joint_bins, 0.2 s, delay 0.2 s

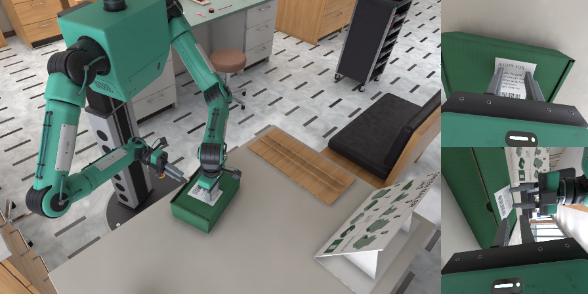R joints 18 48 -92 127 -61 -88 11, 379 -185 117, 98 -4 -22, 22 -1 98, 20. L joints 47 -11 -67 69 39 -98 65, 518 -181 89, 0 0 -100, -4 -100 0, 40. Torso joints 769. Base. Camera 873 -799 1014, -33 64 -69, 88 47 1

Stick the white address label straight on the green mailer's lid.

128 158 129 140 135 142 143 74 126 128 126 128 127 130 129 92 127 128 128 128
